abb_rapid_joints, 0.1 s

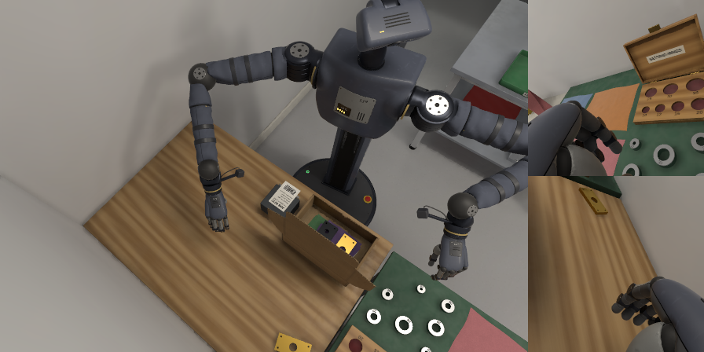R joints 88 57 -113 93 88 -29 -1, 577 -265 150, 0 0 -100, 80 60 0, 67, tips 15 6 124, 21 88 126, 4 88 126, -13 88 121, -28 90 109. L joints 73 96 -77 131 45 -62 74, 458 421 302, 19 -1 -98, -89 -41 -18, 13, tips 15 -27 124, 15 -67 126, 6 -43 74, -10 -40 66, -22 -39 59. Torso joints 810. Base. Camera 866 133 1386, -37 -25 -89, -49 87 -5
T_ROB_R: MoveAbsJ [88.1,56.8,-113.1,92.7,88.2,-28.6,-0.9], vmax, fine, tool0;
T_ROB_R: g_MoveTo 66.8;
T_ROB_R: Set_thumb [15.1,5.9,124.4];
T_ROB_R: Set_index [20.8,87.8,125.8];
T_ROB_R: Set_middle [4.0,87.7,125.7];
T_ROB_R: Set_ring [-12.8,87.8,121.2];
T_ROB_R: Set_little [-27.7,89.7,109.0];
T_ROB_L: MoveAbsJ [73.0,95.9,-77.3,131.1,45.4,-61.7,74.5], vmax, fine, tool0;
T_ROB_L: g_MoveTo 13.0;
T_ROB_L: Set_thumb [15.1,-27.1,124.4];
T_ROB_L: Set_index [15.5,-67.0,125.8];
T_ROB_L: Set_middle [6.1,-43.3,74.3];
T_ROB_L: Set_ring [-9.6,-40.0,66.3];
T_ROB_L: Set_little [-21.7,-39.1,59.2];
Set_torso [809.6];
Set_base [0.0,0.0,0.0];

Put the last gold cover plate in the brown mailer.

T_ROB_R: MoveAbsJ [87.0,50.9,-111.7,86.3,86.9,-28.9,3.4], vmax, fine, tool0;
T_ROB_R: g_MoveTo 66.7;
T_ROB_R: Set_thumb [15.1,6.1,124.4];
T_ROB_R: Set_index [20.8,87.6,125.8];
T_ROB_R: Set_middle [4.1,88.1,125.7];
T_ROB_R: Set_ring [-12.7,88.0,121.2];
T_ROB_R: Set_little [-27.6,89.9,109.5];
T_ROB_L: Set_thumb [14.9,-27.1,124.7];
T_ROB_L: Set_index [14.7,-66.1,125.8];
T_ROB_L: Set_middle [6.1,-43.4,74.2];
T_ROB_L: Set_ring [-9.6,-39.9,66.2];
T_ROB_L: Set_little [-21.5,-39.1,59.2];
Set_base [0.1,0.0,0.0];
